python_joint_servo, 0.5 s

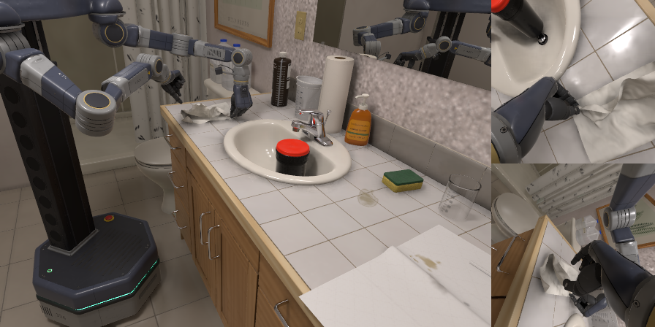R joints -2 65 -81 93 68 -43 -38, 326 251 911, 33 42 -84, -51 83 21, 22, tips 15 21 124, 15 72 126, 6 43 74, -10 40 66, -22 39 60. L joints 55 76 -86 63 82 -84 -32, 496 386 817, -45 29 -85, -63 57 53, 0, tips 14 -41 126, 18 -53 126, 7 -45 63, -10 -43 56, -22 -42 51. Torso joints 517. Camera 967 -859 1324, -27 83 -49, 94 33 3
right.servo_j([-0.040, 1.143, -1.410, 1.630, 1.181, -0.748, -0.668])
right.gripper.move(0.022)
right.move_thumb(0.015, 0.021, 0.124)
right.move_index(0.015, 0.072, 0.126)
right.move_middle(0.006, 0.043, 0.074)
right.move_ring(-0.010, 0.040, 0.066)
right.move_little(-0.022, 0.039, 0.060)
left.servo_j([0.964, 1.329, -1.509, 1.097, 1.434, -1.475, -0.560])
left.gripper.move(0.000)
left.move_thumb(0.014, -0.041, 0.126)
left.move_index(0.018, -0.053, 0.126)
left.move_middle(0.007, -0.045, 0.063)
left.move_ring(-0.010, -0.043, 0.056)
left.move_little(-0.022, -0.042, 0.051)
torso.move(0.517)

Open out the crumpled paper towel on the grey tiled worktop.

right.servo_j([-0.024, 1.150, -1.334, 1.595, 1.303, -0.759, -0.685])
right.move_thumb(0.016, 0.021, 0.124)
right.move_index(0.015, 0.073, 0.125)
right.move_ring(-0.010, 0.040, 0.067)
right.move_little(-0.021, 0.039, 0.060)
left.servo_j([0.952, 1.333, -1.497, 1.023, 1.436, -1.476, -0.625])
left.move_thumb(0.016, -0.061, 0.119)
left.move_index(0.019, -0.034, 0.118)
left.move_little(-0.021, -0.042, 0.051)
